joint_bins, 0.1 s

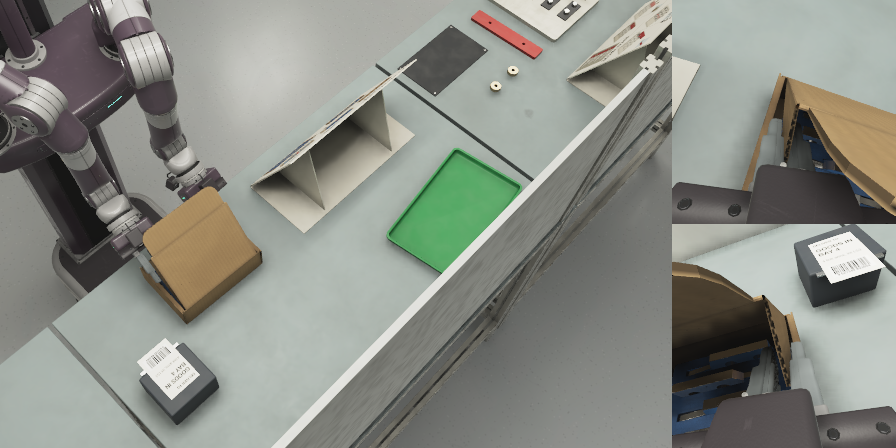R joints -25 16 93 65 32 -57 1, 475 -103 101, 87 -8 -48, -12 -99 -6, 16. L joints -22 50 22 117 20 -56 10, 482 86 104, 74 0 -67, 8 -99 8, 6. Torso joints 845. Base. Camera 1191 -382 1578, -31 38 -87, 73 69 4

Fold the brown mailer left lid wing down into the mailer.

126 147 115 133 127 107 134 42 128 127 128 129 128 129 128 11 127 128 128 128
